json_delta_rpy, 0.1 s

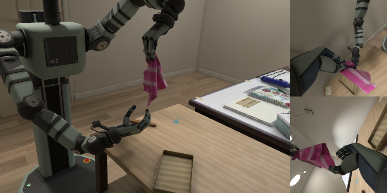R 555 110 160, -27 72 64, 90 42 -10, 39, tips 12 13 104, 18 65 105, 3 65 105, -10 66 102. L 532 160 351, 0 -1 -100, -9 100 -1, 0, tips 13 -29 105, 21 -39 105, 5 -43 106, -11 -38 102. Camera 1144 -387 544, -69 61 -39, 64 76 5

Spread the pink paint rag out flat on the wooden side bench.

{}
